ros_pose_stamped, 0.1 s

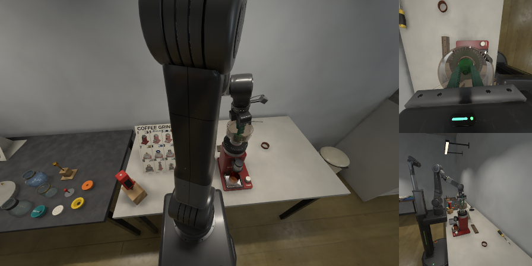R 365 -235 348, 2 -18 -98, -100 -9 0, 24. Base. Camera -89 -8 817, 69 -6 -73, -8 -100 0
pose: {position: {x: 0.3653, y: -0.2350, z: 0.3480}, orientation: {x: 0.736, y: -0.671, z: 0.067, w: 0.060}}
gripper: {position: 0.0242}
base: {forward: 0.0000, left: 0.0000, turn_left: 0.000}

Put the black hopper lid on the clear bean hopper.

pose: {position: {x: 0.3658, y: -0.2335, z: 0.3837}, orientation: {x: 0.735, y: -0.672, z: 0.068, w: 0.060}}
gripper: {position: 0.0402}
base: {forward: -0.0001, left: -0.0001, turn_left: 0.000}
